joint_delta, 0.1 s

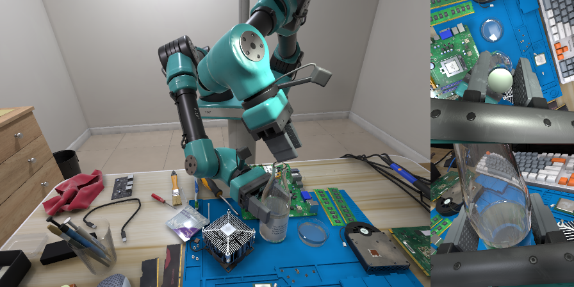R joints -10 77 61 123 40 22, 828 153 839, 67 74 -9, 74 -67 0, 61. L joints -16 61 60 -54 75 111, 826 164 986, 14 51 -85, 96 -28 0, 30. Camera 1205 115 1205, -85 -20 -49, -20 98 -5

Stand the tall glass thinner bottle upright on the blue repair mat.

R500501499499500504490 L501505494501500498470
